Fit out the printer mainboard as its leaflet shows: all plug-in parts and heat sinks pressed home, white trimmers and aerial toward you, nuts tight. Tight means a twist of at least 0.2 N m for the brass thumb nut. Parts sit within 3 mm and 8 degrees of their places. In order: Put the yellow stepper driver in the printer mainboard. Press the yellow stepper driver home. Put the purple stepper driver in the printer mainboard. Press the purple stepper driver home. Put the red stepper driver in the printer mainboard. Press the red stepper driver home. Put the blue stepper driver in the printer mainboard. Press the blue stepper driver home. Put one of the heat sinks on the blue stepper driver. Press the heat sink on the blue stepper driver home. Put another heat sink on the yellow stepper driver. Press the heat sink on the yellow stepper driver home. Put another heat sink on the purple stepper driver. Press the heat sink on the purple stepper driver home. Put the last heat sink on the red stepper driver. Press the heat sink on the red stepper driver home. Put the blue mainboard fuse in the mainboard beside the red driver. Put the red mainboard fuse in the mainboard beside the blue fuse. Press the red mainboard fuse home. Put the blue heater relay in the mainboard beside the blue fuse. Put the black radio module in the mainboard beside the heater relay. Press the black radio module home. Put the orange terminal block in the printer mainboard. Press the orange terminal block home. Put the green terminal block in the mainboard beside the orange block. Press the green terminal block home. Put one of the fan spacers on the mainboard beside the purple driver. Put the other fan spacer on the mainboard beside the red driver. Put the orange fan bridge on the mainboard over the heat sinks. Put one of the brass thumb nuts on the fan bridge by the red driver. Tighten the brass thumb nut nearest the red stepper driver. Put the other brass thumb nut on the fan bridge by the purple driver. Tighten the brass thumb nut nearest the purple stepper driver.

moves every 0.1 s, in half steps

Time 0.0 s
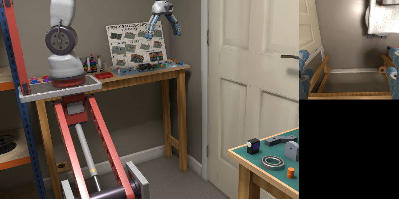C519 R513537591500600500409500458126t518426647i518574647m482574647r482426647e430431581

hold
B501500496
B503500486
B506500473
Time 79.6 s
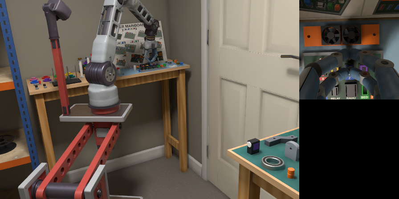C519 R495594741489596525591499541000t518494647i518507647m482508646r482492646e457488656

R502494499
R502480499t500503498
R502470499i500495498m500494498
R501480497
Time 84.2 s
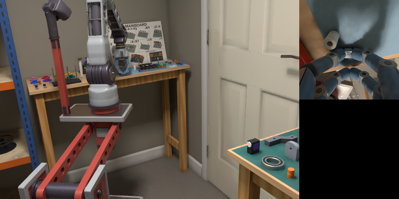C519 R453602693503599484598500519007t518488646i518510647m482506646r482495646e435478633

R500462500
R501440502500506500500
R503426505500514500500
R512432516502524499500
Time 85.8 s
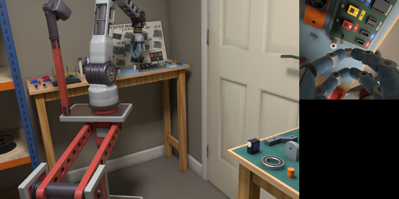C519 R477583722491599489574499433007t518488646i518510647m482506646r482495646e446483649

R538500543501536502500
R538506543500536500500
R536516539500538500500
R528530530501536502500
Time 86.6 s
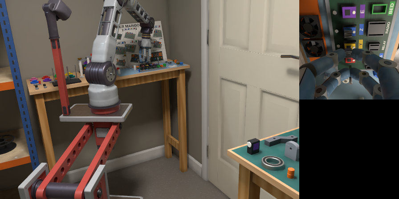C519 R486594732486599493542500409007t518488646i518510647m482506646r482495646e455490662

R500508500500500500500
hold
hold
R500502500501500497500
R502506499
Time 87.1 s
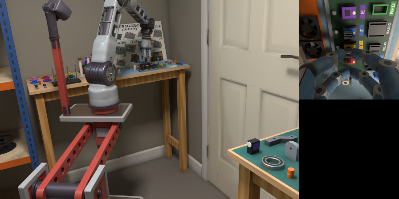C519 R486595733486599493542500409007t518488646i518510647m482506646r482495646e455490662

R502506499501500497500
R502508499
R500506500
R500504500
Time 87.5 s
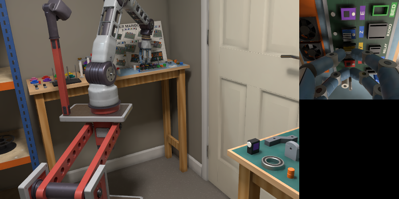C519 R487596732488599494542499409007t518488646i518510647m482506646r482495646e455490662

R500502500
hold
hold
hold
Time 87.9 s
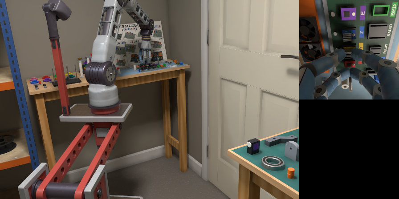C519 R487596732488599494542500409007t518488646i518510647m482506646r482495646e455490662

Rt500506498i500491497m500493497r500508497
Rt500501500i500499500m500499500r500501500
Rt500499500i500501500m500501500r500499500
hold
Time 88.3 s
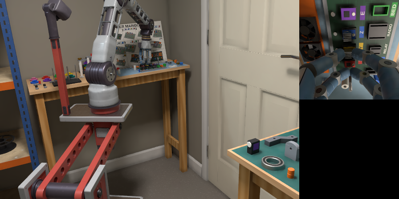C519 R487596732488599494542499409010t518486647i518512647m482508646r482494646e455490662

Rt500499499i500501499m500500499r500499499
Rm500501499
Rt500495500i500505500m500505500r500495500
Rm500508500r500491500
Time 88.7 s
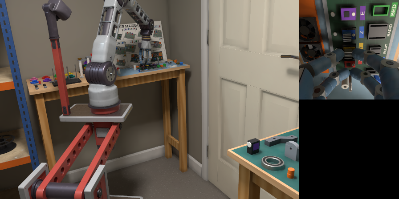C519 R487596732488599494542499409013t518484646i518513646m482510646r482492646e455490662

Rt500497500m500507501r500491501
Rt500501500
hold
hold
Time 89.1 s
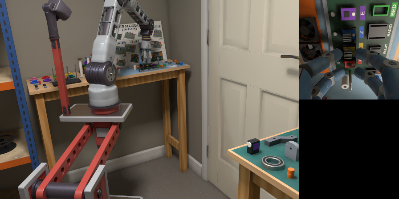C519 R487596732488599494542499409019t518482647i518517647m482516646r482484646e455490662

R498482501500506500500m500501500r500499500
R497470502500512500500t500502500i500498500m500499500r500502500
R497478502t500505500i500494500m500495500r500505500
Rt500505500
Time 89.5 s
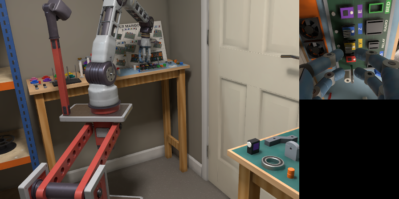C519 R486592733487599495537500407015t518485647i518515647m482515647r482485647e454489661

R500502500t500505500i500494500m500495500r500505500
Rt500505500i500494500m500495500r500505500
R500504500t500505500i500494500m500495500r500505500
R500504500t500505500i500494500m500495500r500505500
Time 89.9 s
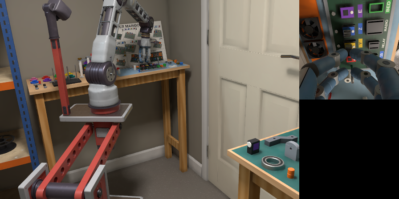C519 R486593733487599494537500407001t518491647i518508647m482509647r482491647e455489661

R500506500t500503500i500498500m500497500r500503500
R500506500t500508496i500488494m500489495r500511495
R500506500500494500500t500512494i500482491m500484492r500516492
R500506500500488500500t500504499i500493498m500495498r500506498
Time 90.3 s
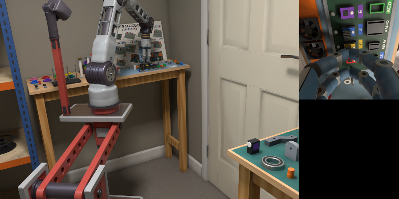C519 R486593733488599494539499408000t518494646i518505646m482506646r482494646e455490661

R499512498t500503499i500494498r500505498
R499520498t500514493i500479489m500481490r500519490
R497522499t500524485i500466477m500467478r500533477
Rt500529480i500460470m500461470r500539470
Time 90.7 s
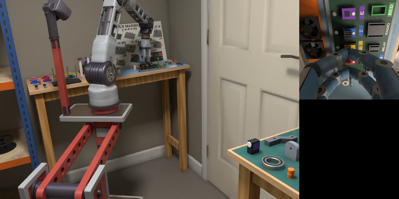C519 R486594733489599494542500409000t518494646i518504645m482505646r482495646e455489661

R497508499t500529481i500462472m500462471r500538471
R499498498t500528482i500463473m500463472r500537472
R500498500t500520488i500473483m500472482r500528482
R500498500t500503497i500494496m500494495r500506495
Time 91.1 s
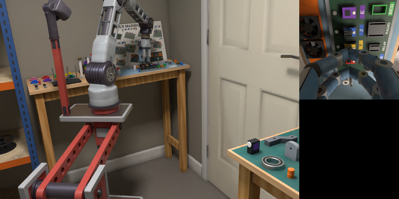C519 R486594733488599494542499409000t518495646i518504645m482505646r482495646e455490661

Rt500490500i500511501m500510500r500490500
Rt500489501i500513502m500512501r500488501
Rm500510502
Ri500506501
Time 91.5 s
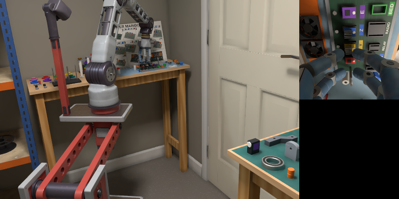C519 R486594733488599494542499409015t518484647i518515647m482515646r482485646e455490661

Rt500499500
R500498500
R500484500
R500472500
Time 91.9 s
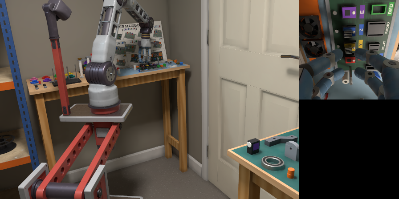C519 R486592733488599494542499409018t518483647i518517647m482516647r482483646e454489661

R500480500
hold
hold
R498488501501496502500
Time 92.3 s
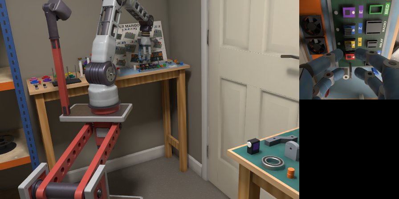C519 R486590733488599494542499409018t518483647i518517647m482516647r482483646e454489660

R497476502503492501500
R490478503509484499500
R483488506514474501500
R478494506515468502500
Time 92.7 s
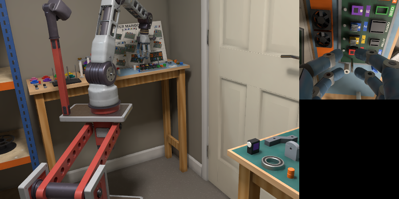C519 R484586733488599498553505415018t518483647i518517647m482516647r482483646e452487657

R476496507516466500500
R474498507518466499500
R475498508517466497500
R475498508517468497500
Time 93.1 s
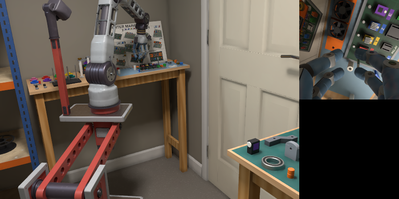C519 R479585735488599507572514433018t518483647i518517647m482516647r482483646e449485653

R476500507517468497500
R476500507516468495500
R475500508516466495500
R473500509516466492500
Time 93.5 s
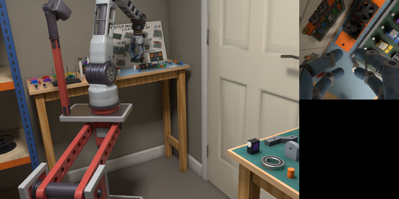C519 R473585737488598516587518455018t518483647i518517647m482516647r482483646e446483649

R475500508516468492500
R475502508516468492500
R475504508515468491500
R474504507514468489500
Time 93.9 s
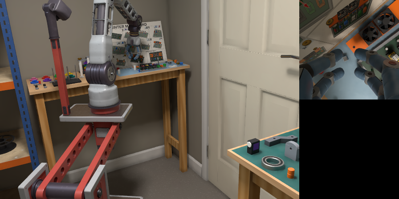C519 R468586740489596525597516480018t518483647i518517647m482516647r482483646e443482646

R475508508516470488500
R476514507516470488500
R480518505515470486500
R484522505514470484500
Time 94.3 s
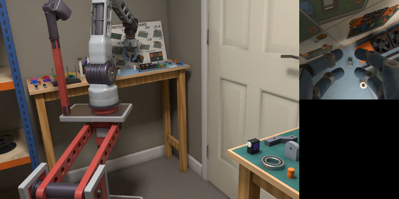C519 R463588741491594534600508504018t518483647i518517647m482516647r482483646e441481644

R488528503512472486500
R494532501508482490500
R498532501
R500520500
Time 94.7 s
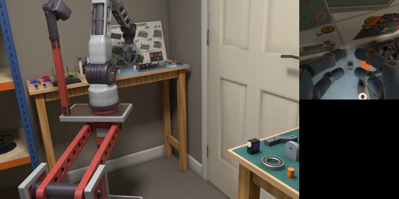C519 R461595742493592538598500518018t518483647i518517647m482516647r482483646e441481645

R500508500
hold
hold
R502514499500502500500
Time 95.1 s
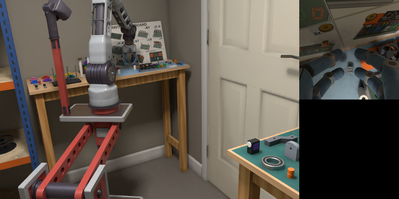C519 R461596742493592539598500518018t518483647i518517647m482516647r482483646e441481646

R504528500
R503526501500502500500
R501516502t500502500i500498500m500498500r500501500
R500508500t500505500i500495500m500495500r500505500
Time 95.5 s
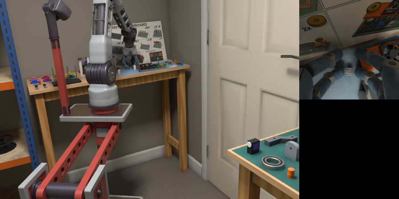C519 R462601742494592539599500516017t518483647i518516647m482516647r482483646e442482649

R500506500t500505500
Rt500505500i500495500m500495500r500505500
Rt500505500i500495500m500495500r500502500
Rt500505500i500495500m500499500r500500499
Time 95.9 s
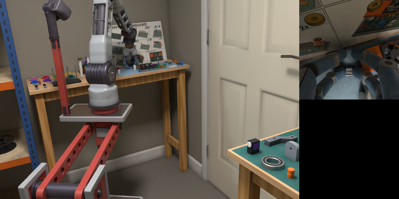C519 R462601742494592539599500516005t518490647i518511647m482512647r482487647e442483649

Rt500505500i500495500r500500499
Rt500501500i500499500m500497499r500502500
Rt500503498i500495497m500492497r500508498
Rt500506497i500490495m500487495r500513496
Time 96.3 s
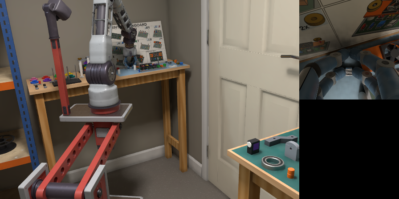C519 R462601742494592539599500516000t518493647i518507646m482512647r482487647e442483649

Rt500508496i500488494m500485494r500515494
Rt500501499i500497499m500494498r500506498
Rt500501499
R500498500
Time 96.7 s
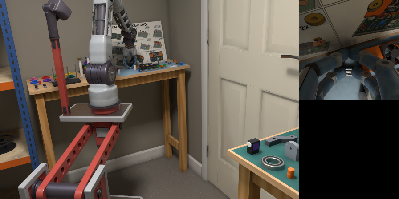C519 R462601742494592539599500516000t518493646i518506646m482511647r482487647e442483649

R500486500
R502472499
R504454500497494499500
R512446500493484500500
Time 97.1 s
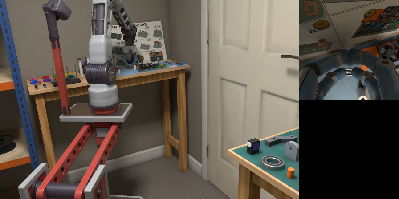C519 R462596742493592538598500518000t518493646i518506646m482511647r482487647e442482646

R523454500491476501500
R532470499488470500500
R539484499488468500500
R542492500488468500500
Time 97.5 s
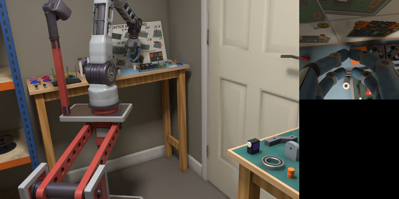C519 R468588741486595528592502538000t518493646i518506646m482511647r482487647e445482648

R544496499489468502500
R543500497489466502500
R543500497488466503500
R541500498492462502500
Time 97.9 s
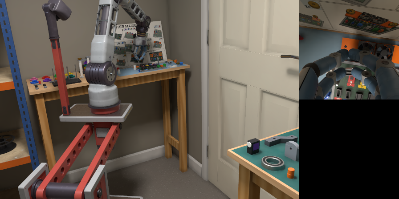C519 R477588741479596516580507560000t518493646i518506646m482511647r482487647e451486655

R526502501504438495500
R510500501517410490500
R500500500524396485500
R502500499523398488500
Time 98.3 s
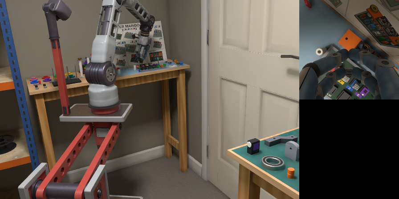C519 R481588741477597512532496595000t518493646i518506646m482511647r482487647e454488658

R518500499511424495500
R537502499499452503500
R544500499491464505500
R545500501490468506500
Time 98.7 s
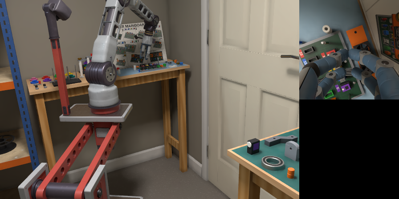C519 R487588740473596503488493599000t518493646i518506646m482511647r482487647e459492663

R546504498489470509500
R546506498490470511500
R542512500492470510500
R538518498492472510500
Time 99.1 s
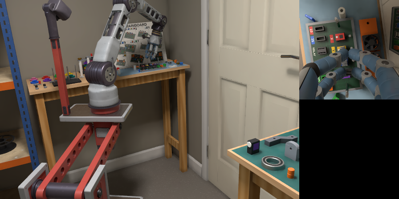C519 R497589739467594490466498594000t518493646i518506646m482511647r482487647e468500671

R525522499495482508500
R514522501498492504500
R507512500498496501500
hold
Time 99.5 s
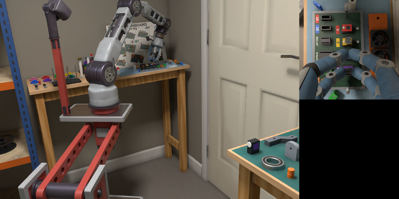C519 R500593739464592484458500591000t518493646i518506646m482511647r482487647e472505676

hold
hold
R500506500
R501510502499502503500
R501510502
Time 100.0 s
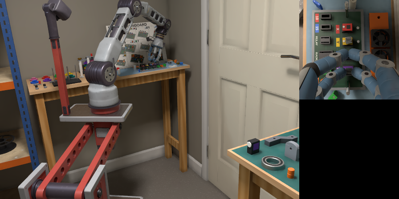C519 R500594739464592484458500591000t518493646i518506646m482511647r482487647e472505676

R500506500
R498504501
R500504500
hold
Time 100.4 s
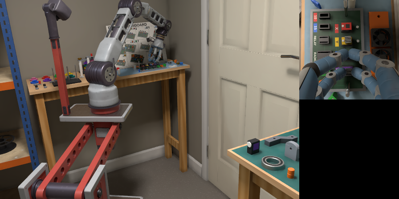C519 R500595739463592484458499591000t518493646i518506646m482511647r482487647e473506676

R500502500
hold
hold
Rt500501499i500499499m500495498r500505498
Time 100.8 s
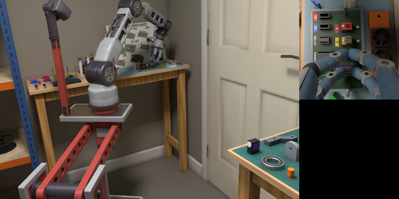C519 R500595739463592484458500591000t518493646i518506646m482511647r482487647e473506676

Rt500497500i500503500m500499499r500501499
Rt500492501i500509501m500504500r500497500
Rt500491501i500510501m500505500r500496500
Rm500505499r500496500
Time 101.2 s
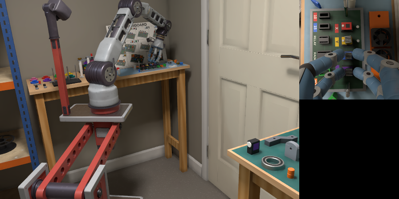C519 R500595739463592484458499591014t518485647i518515647m482515647r482484647e473506676

Rm500503500r500498500
hold
hold
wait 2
R500484500
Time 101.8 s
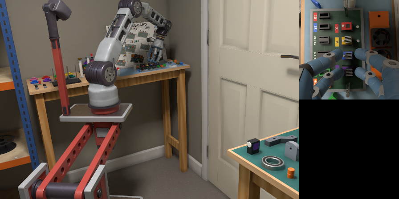C519 R500595739463591484458500591018t518483647i518517647m482517647r482483647e473506676

R502470499t500502500i500498500m500498500r500502500
R502478499t500505500i500495500m500494500r500505500
Rt500505500i500495500
R500502500t500505500i500495500m500494500r500505500
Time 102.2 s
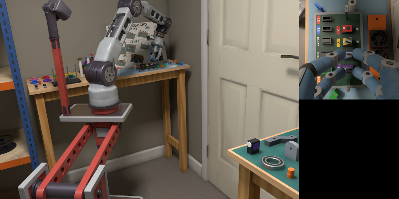C519 R501591739463592484458499591009t518488647i518513647m482512647r482487647e472505676

R500504500t500505500i500495500m500494500r500505500
Rt500505500i500495500m500494500r500505500
R500504500t500505500i500494500m500494500r500505500
Rt500504500i500495500r500505500
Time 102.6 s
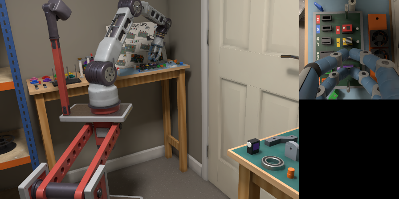C519 R501592739463592484458499591000t518494647i518508647m482506647r482492647e472505676

R500506500t500508497i500489495m500489495r500511496
R496514498t500511494i500484492m500484492r500516492
R493524497t500505498i500493497m500493497r500507497
R493524497t500504498i500494498
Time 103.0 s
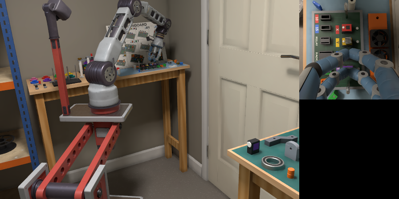C519 R500593739464592485458499591000t518495647i518506647m482504645r482492647e472505676

Rt500503498
R499510498i500494497
R502496499
R502482499i500495497
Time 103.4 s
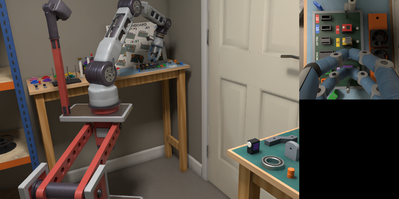C519 R501592739464592484458499591000t518494646i518506647m482504646r482492647e472505676

R500474500r500507497
R500482500i500495498m500495498
R500494500i500495498
Rr500506497
Rt500503498
R500498500i500496498m500496498
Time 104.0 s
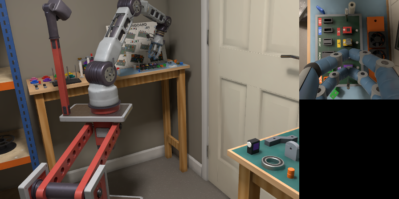C519 R501589739463592484458499591000t518494646i518507647m482504646r482492647e472504675

R500484500t500499499i500500499m500500499r500502498
R501472502501502502500t500492500i500507500m500508500r500495499
R501470509504514502500t500488501i500511501m500513501r500490500
R501476518505526504500t500490501i500510501m500511501
